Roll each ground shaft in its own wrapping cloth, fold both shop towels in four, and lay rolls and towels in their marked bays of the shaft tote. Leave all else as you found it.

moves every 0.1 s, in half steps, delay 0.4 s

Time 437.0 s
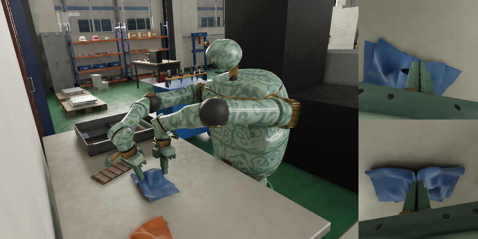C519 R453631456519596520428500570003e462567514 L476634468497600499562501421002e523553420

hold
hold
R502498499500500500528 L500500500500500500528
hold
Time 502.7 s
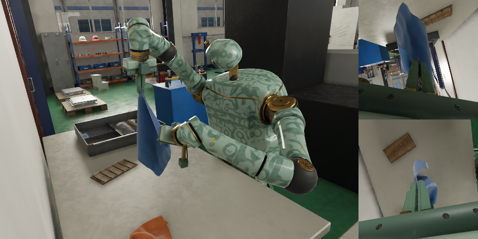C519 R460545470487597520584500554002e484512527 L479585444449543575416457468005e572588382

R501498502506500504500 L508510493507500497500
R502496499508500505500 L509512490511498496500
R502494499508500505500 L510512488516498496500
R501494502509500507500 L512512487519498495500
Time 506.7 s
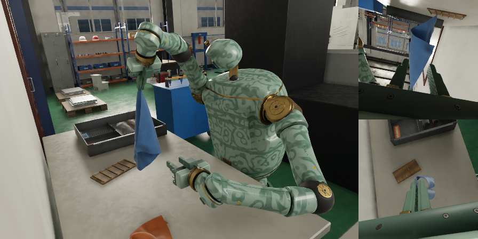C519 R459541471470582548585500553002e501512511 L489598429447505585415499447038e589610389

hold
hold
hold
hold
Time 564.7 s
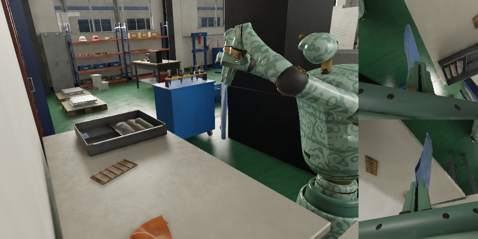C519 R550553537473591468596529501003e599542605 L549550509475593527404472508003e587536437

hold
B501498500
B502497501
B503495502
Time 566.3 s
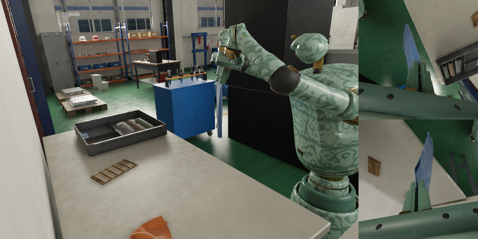C519 R544553543474591467596529503003e591542612 L544550515475593527404472506003e584536443

B514479508
B514478508
B514477509
B515476510
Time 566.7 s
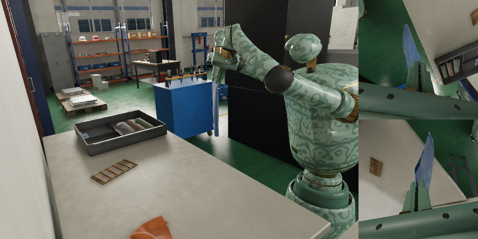C519 R539553548474591467596529505003e585542618 L540550520474593526404472504003e581536449

B516475510
B517474510
B517473510
B518472511
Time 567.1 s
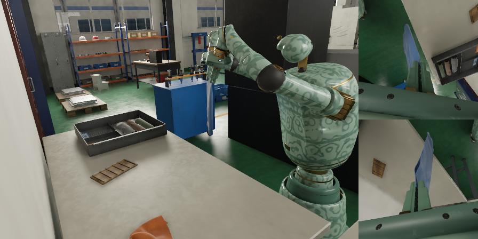C519 R532553553475591466595529507003e577542624 L534550526474593526404472502003e577536456

B518471511
B519470512
R501500502 B520469512
B520468512
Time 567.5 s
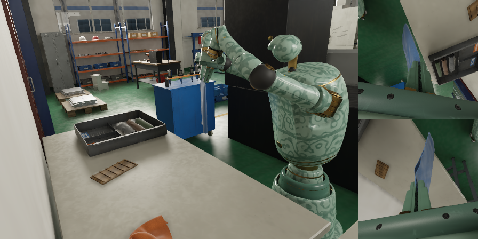C519 R524553560476591466595529510003e567542632 L527550532473593525404472499003e572536463

B520468512
B521467513
B522466514
B522466514
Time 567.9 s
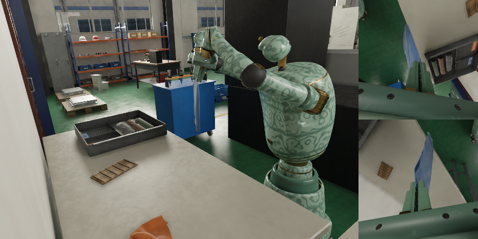C519 R515552567477591465595529513003e555542641 L519550539472593524404472496003e566536472

B522465513
B522464513
B523464514
B523464514
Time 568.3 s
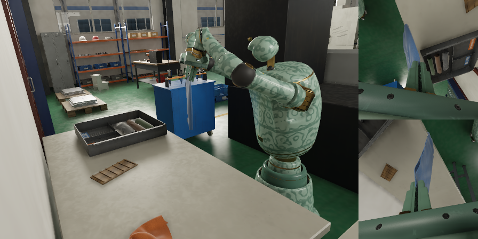C519 R505553575478591464594529517003e542542650 L509550547471593523404472492003e559536482

B524463515
B524463515
B524462515
B524463514
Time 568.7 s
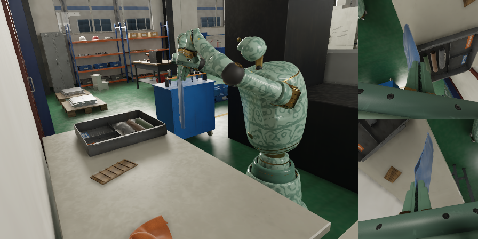C519 R493553583480591463593529520003e527542659 L499550556470593521405472488003e551536492

B525462515
B525462515
B524461515
B524462514
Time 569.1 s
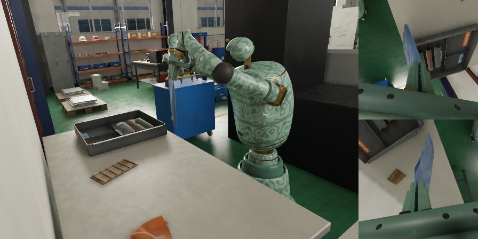C519 R481553590482591462593529525003e511542668 L487550563470593520405472484003e542536502

B525462515
B525461515
B524461515
B524462515
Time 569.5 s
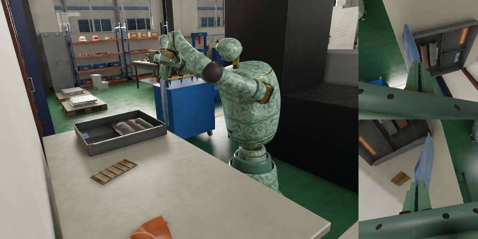C519 R467553597483591462591529529003e495542677 L475550571469593519406472480003e533536512

B525462515
B525462515
B524462515
B524462515
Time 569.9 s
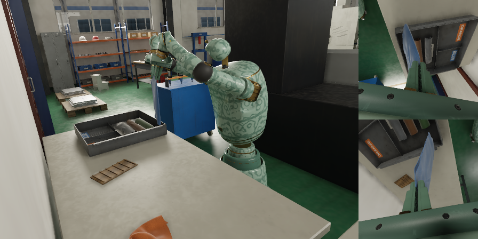C519 R454553604485591461590529532003e478542685 L463550578468593518407472476003e523536522

B524463514
B523463514
B523464514
B523464514
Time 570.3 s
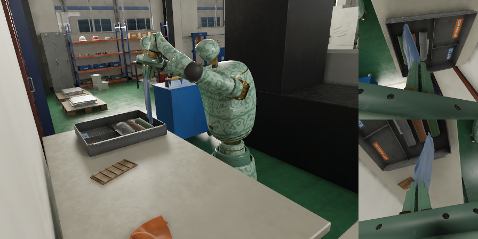C519 R440553610487591460589529536003e460542691 L450550584467593516408472472003e513536531

B523465514
B522465514
B522465513
B521466513
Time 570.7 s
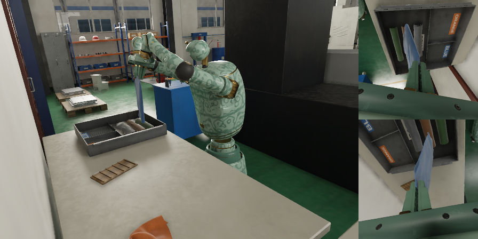C519 R427553615488591460587529540003e443542698 L438550590466593515409472468003e502536539

B521467513
B521468513
B520468512
B519469512
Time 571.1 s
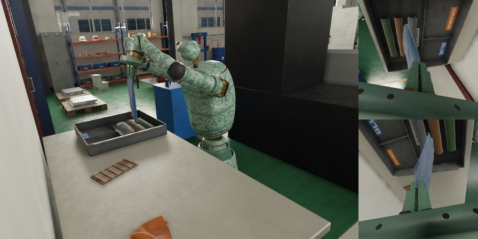C519 R413553620490591459585529544003e427542703 L426550595466593513411472464003e492536547

B519470512
B519471511
B518472511
B517473511
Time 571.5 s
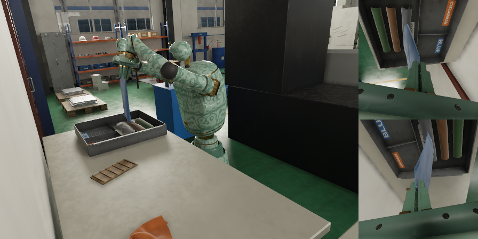C519 R401553624491591459584529547003e411542707 L414550599465593512412472461003e483536554

B517474510
B516474510
B515475509
B515477509
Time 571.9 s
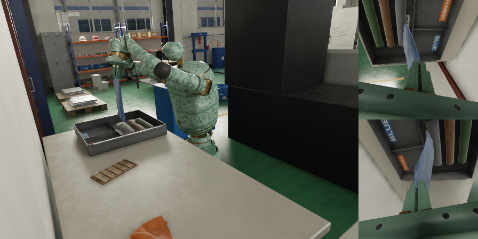C519 R390553627493591459582529549003e397542710 L404550603465593511413472458003e474536559

B515478509
B513479508
B512480508
B512481507
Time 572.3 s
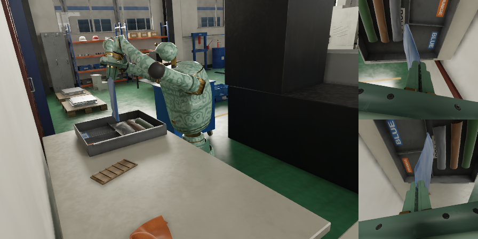C519 R380553629494591458580529552003e385542713 L395550606465593510415472456003e466536564

B511482507
B511483506
B510485506
B509487505
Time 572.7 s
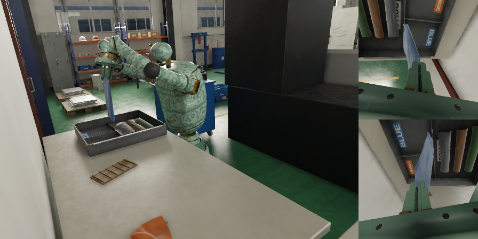C519 R372553631495591458579529554003e375542714 L387550607465593509416472454003e459536568

B508488505
B507488505
B506489504
B505491503
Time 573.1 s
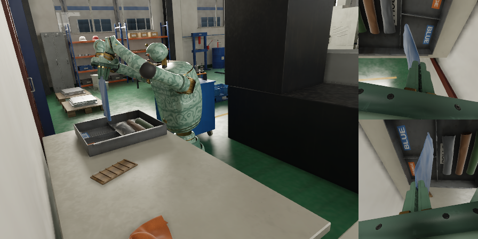C519 R365553632496591458578529555003e367542716 L381550609464593508417472452003e454536571

B504493503
B504494503
B503495502
B502497501
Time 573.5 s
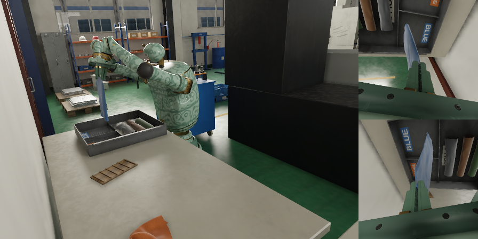C519 R361553633496591458577529556003e361542716 L377550610464593508417472451003e450536573

B501498500
hold
hold
hold
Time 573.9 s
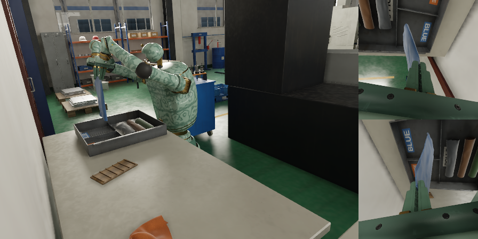C519 R359553633497591458577529557003e358542717 L375550610464593508418472450003e448536574

hold
hold
hold
hold
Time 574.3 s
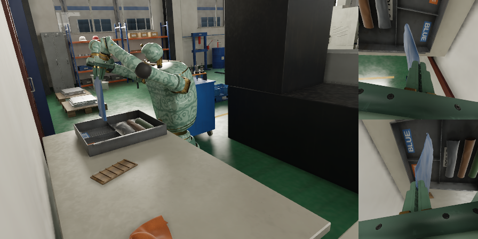C519 R358553633497591458577529557003e358542717 L374550611464593508418472450003e448536574

R502506506 L501506504
R504516509502500499500 L504514509501500497500
R503524514503500497500 L504524511
R504530516505500496500 L505530513502500495500
R505536513505500496500 L504536511502500495500
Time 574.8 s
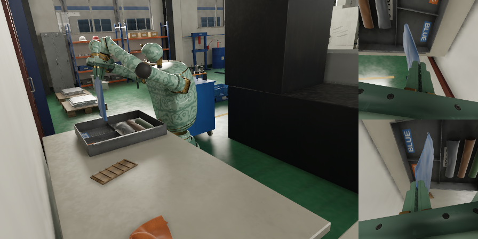C519 R358553633497591458577529557003e358542717 L374550611464593508418472450003e448536574

R502540512506500498500 L504538509502500495500
R502540510506500498500 L503540507502500495500
R500540506505500496500 L502542506502500493500
R499542503504500499500 L501542502
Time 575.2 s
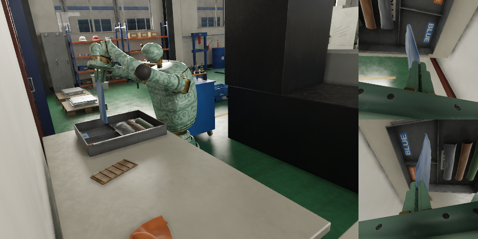C519 R359558636498592460578526557003e356545719 L375555613467594509417475450003e447538573

R497542499 L497542499499498498500
R494540496503500501500 L496540495497498499500
R492540495503500501500 L493540494
R489536494501500504500 L488536492498500501500
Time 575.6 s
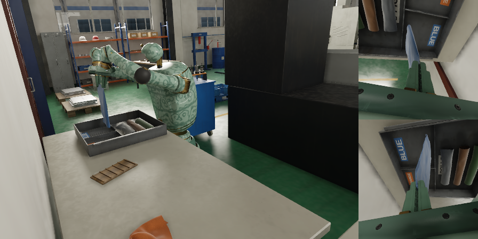C519 R359567637501593463578523558003e355549721 L375564614470595510416479450003e446543572

R486534492500500504500 L485534489496500501500
R482528488498500505500 L482528486495500504500
R476526483498502507500 L477526485494500507500
R471522481497502508500 L474524482494500507500
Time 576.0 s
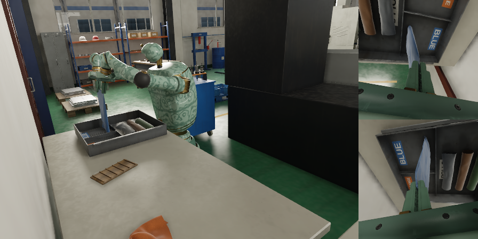C519 R357576636500593465578522558003e354554721 L374573613471595509416479449003e445548570

R469522480497500508500 L471524479493498505500
R469522480497500508500 L469522480496498506500
R468522478497500508500 L468522478496500506500
R468522478497500508500 L470522477496500506500
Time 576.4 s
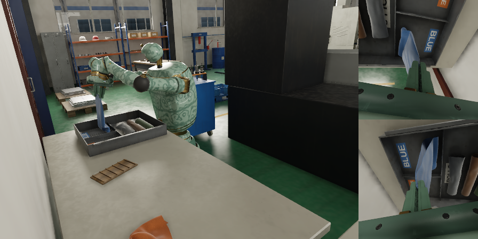C519 R353582633496593464577526558003e353558720 L369579610468595506417475450003e444553570

R469522480496500506500 L471522479494500507500
R469522482496502506500 L471522481494498507500
R472522483498502507500 L471522481494498507500
R471520481498500507500 L472522478
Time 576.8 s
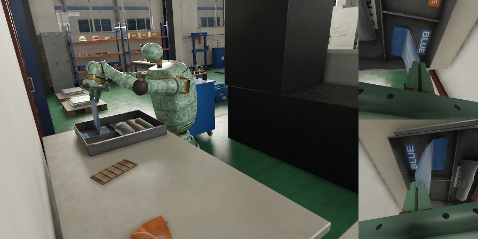C519 R346587628491592461576531557003e353561718 L362584606465594503418471451003e442558571

R471520479497500508500 L472522478495500504500
R471522481497500508500 L471522481496500506500
R471522481 L471522481494498507500
R471520481498502505500 L471520479494498507500
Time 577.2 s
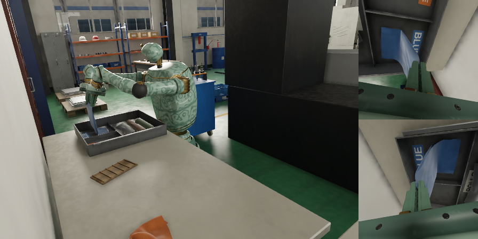C519 R339592624487591460575535556003e353564716 L356590602461592499419466452003e440563572

R471522481497502508500 L471522479
R469522480497500508500 L471522479496500506500
R468522478498500505500 L468522478
R466522479498502505500 L467522476495500504500
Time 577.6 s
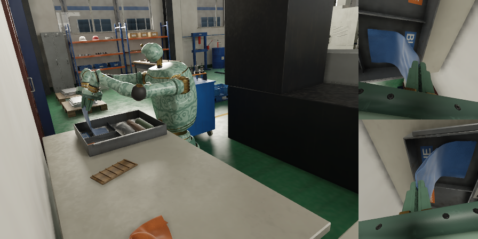C519 R333597620484590459573539556003e353566712 L349595597458591496421462453003e438566574

R465522477498502505500 L465522475495498504500
R466522479498500505500 L465522477495498504500
R469520480498500507500 L470522477496498506500
R474522482498502507500 L476522483496500506500
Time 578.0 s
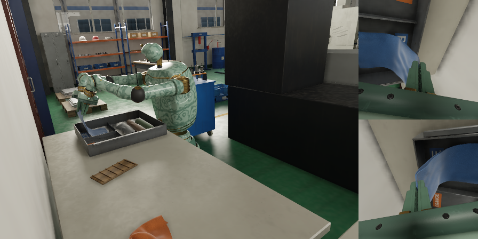C519 R326602615480588457572543555003e354569708 L343600593456590494422459453003e435570577

R482526486498502505500 L482524488495500504500
R492528495 L492528495
R501530502500500504500 L500532500496498501500
R509530507501500504500 L510530505
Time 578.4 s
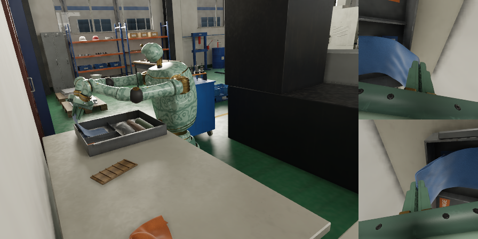C519 R319607611477587456571546554003e355572703 L336605588454588492423455454003e432572582

R512528508 L513526506
R512522508503502501500 L514520508
R508516510 L511516506499500498500
R507506506 L508508503
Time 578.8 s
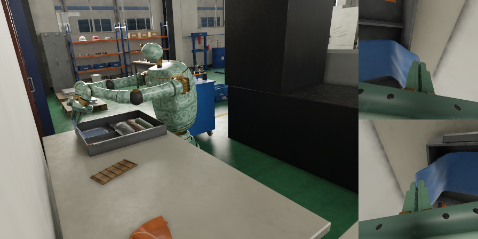C519 R318614610474586456570548553003e356575702 L334611587453587489424453455003e431575583

hold
hold
hold
R507498506 L508498503
